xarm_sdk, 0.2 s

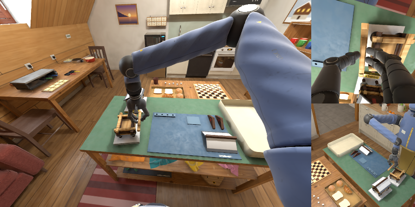R 585 111 964, 2 2 -100, -11 99 2, 13, tips 0 -19 176, 15 17 178, -15 16 178. Base. Camera 142 -28 1479, 76 5 -65, 4 -100 -2
arm.set_servo_cartesian([585.5, 110.9, 963.8, 179.0, 1.0, -173.6])
arm.set_gripper_position(73)
arm.move_thumb(0.0, -19.1, 176.0)
arm.move_index(15.2, 16.6, 177.6)
arm.move_middle(-15.2, 16.2, 178.1)
base.move(0.0, 0.0, 0.0)

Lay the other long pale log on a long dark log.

arm.set_servo_cartesian([593.2, 147.6, 966.4, 178.6, 1.4, -172.8])
arm.set_gripper_position(0)
arm.move_thumb(0.0, -8.2, 171.9)
arm.move_index(15.2, 8.9, 175.2)
arm.move_middle(-15.2, 8.0, 175.3)
